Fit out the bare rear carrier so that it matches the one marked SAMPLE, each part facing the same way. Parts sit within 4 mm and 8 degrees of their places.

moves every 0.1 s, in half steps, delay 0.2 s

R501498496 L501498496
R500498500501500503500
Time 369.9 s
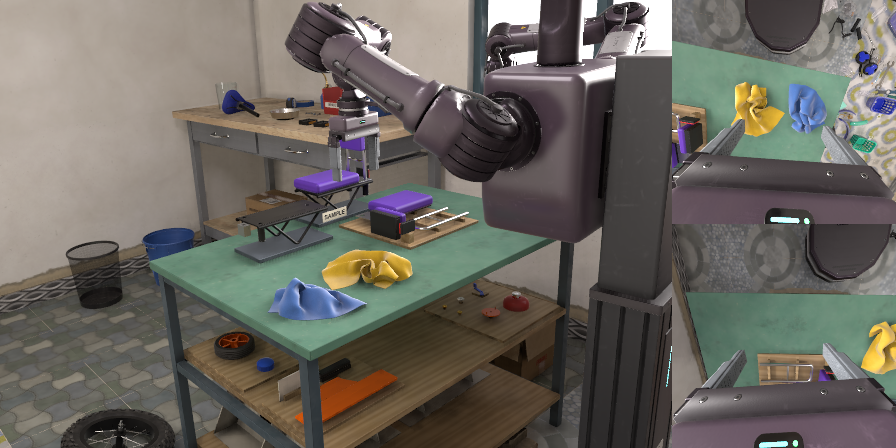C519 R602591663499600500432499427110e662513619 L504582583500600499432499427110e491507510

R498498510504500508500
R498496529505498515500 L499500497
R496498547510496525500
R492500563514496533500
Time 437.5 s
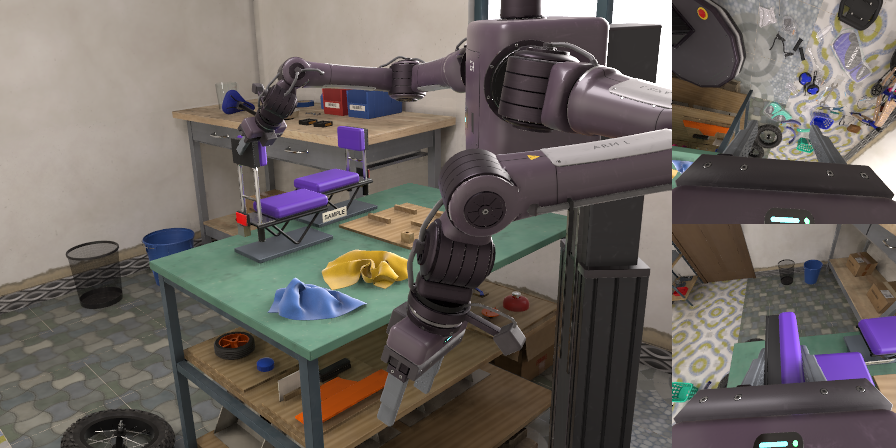C519 R435582663451564559577500564042e541540649 L512614415475596515439496421074e603535405

R501536498
R503538499
R502536501
R502528501
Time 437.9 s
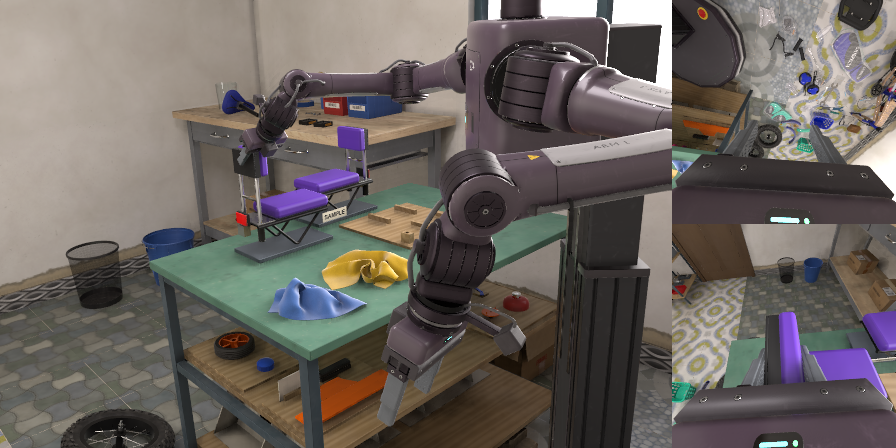C519 R435591662451564559577499564042e542542649 L512614415475596515439496421074e603535405

R502520501
hold
hold
hold
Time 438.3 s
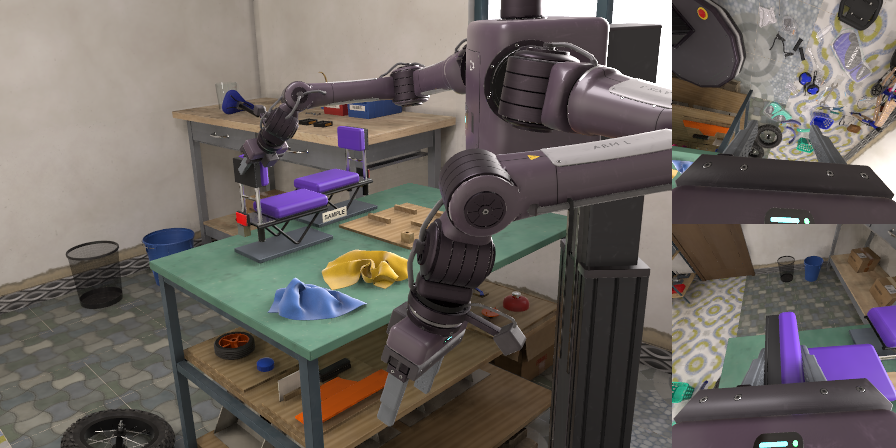C519 R435595663451564559577500564042e542543649 L513614415475596515439496421074e603535405

R502502501
hold
hold
R502502501498500499526
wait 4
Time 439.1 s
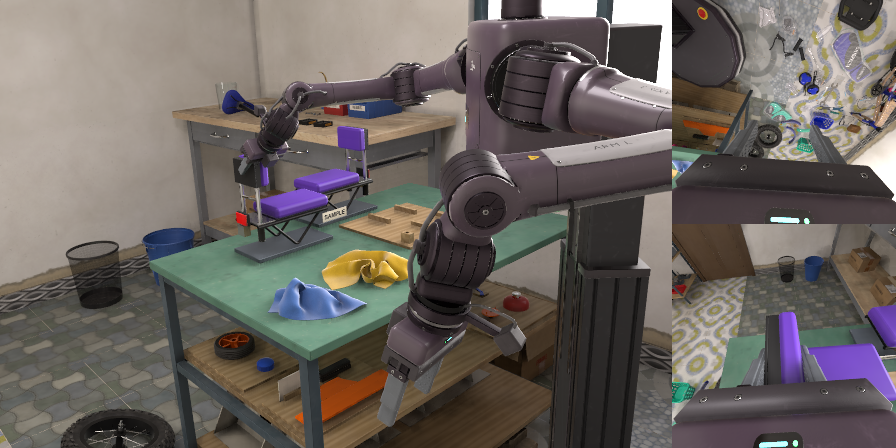C519 R435595662451564559577500564042e543543649 L513614415475596515439496421074e603535405

hold
hold
hold
R506492496
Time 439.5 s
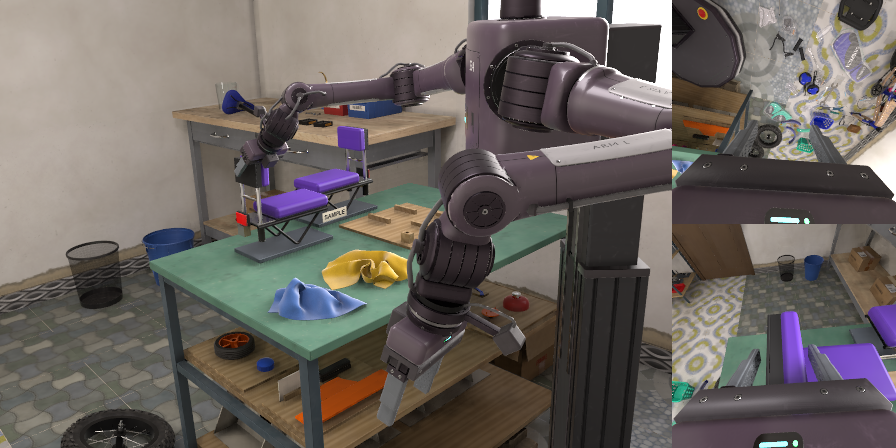C519 R435596663451564559577500564068e542543649 L512614415475596515439496421074e603535405

R516482486
R523466477
R526450469
R523446472
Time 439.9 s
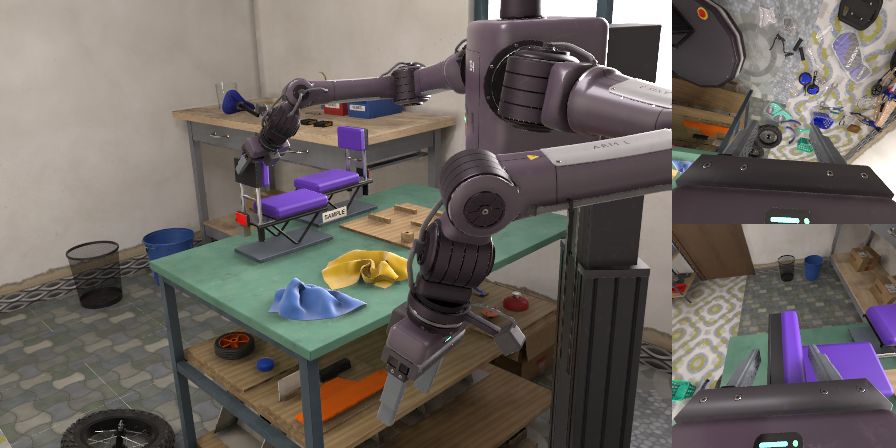C519 R437592660451564559577500564068e543543649 L512614415475596515439496421074e603535405

R520458480
R514474490
hold
R502496501
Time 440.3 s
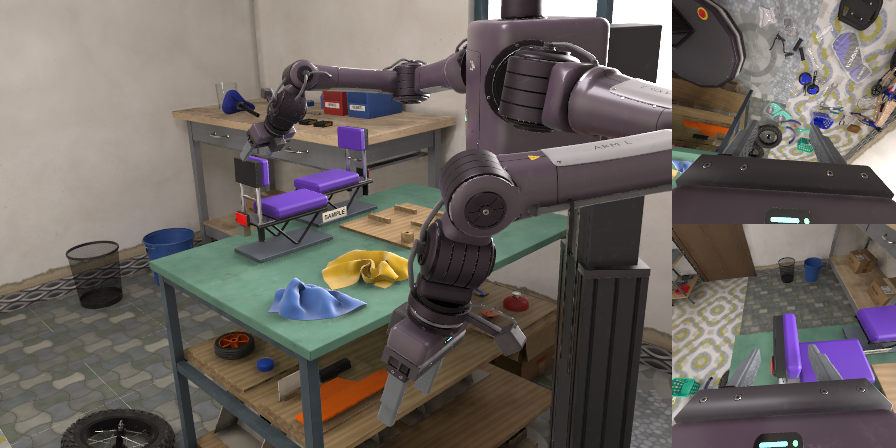C519 R441583655451564559577500564068e543541649 L513614415475596515439496421074e603535405

hold
hold
R508486496501498503500
R515472493504496506500
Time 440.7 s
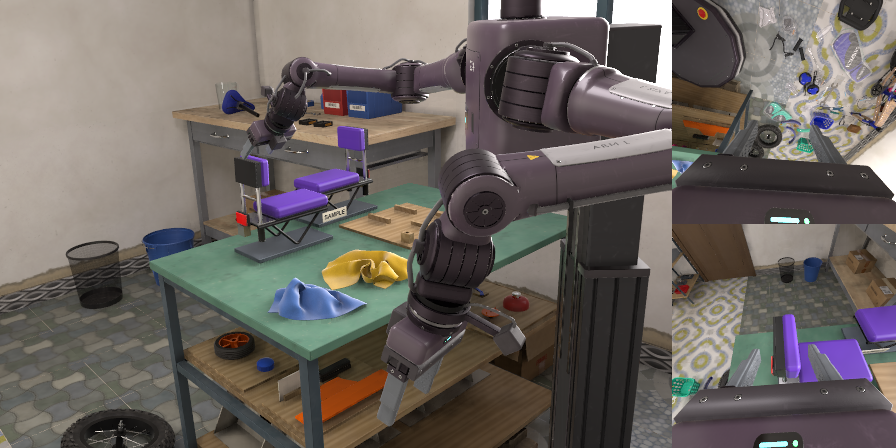C519 R441582655451564559577500564068e543541649 L512614415475596515439496421074e603535405

R526456492507492511500
R534446489507486515500
R541444493507484517500
R541448498507484517500
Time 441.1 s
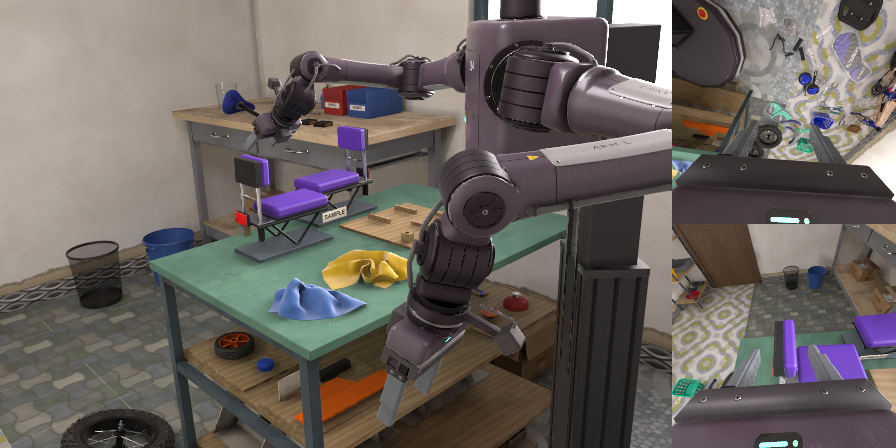C519 R446574653442558558572503569068e551538653 L512614415475596515439496421074e603535405

R530460498505488515500
R518474496505492510500
R508488496
hold
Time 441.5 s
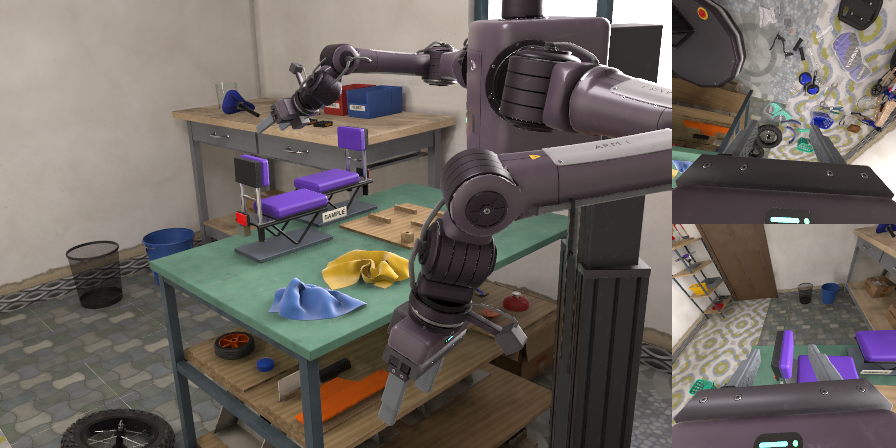C519 R453565652431548555565507576068e565532657 L513614415475596515439496421074e603535405

hold
hold
hold
hold
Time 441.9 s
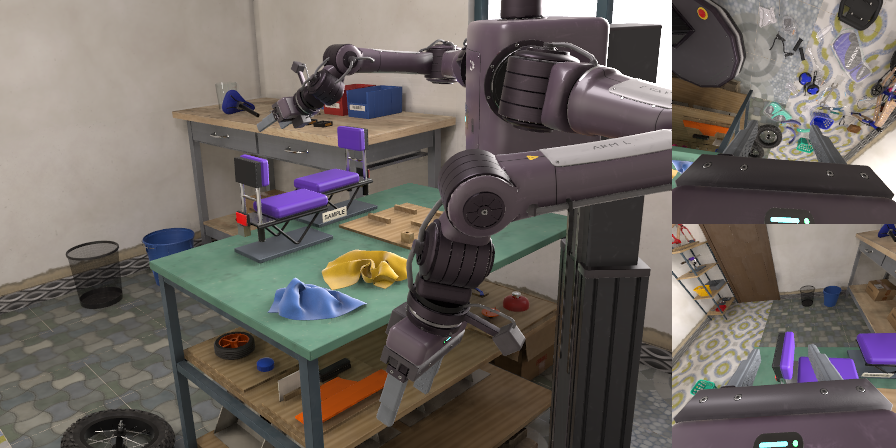C519 R452565652431548554565507576068e565532657 L512614415475596515439496421074e603535405

hold
hold
hold
hold
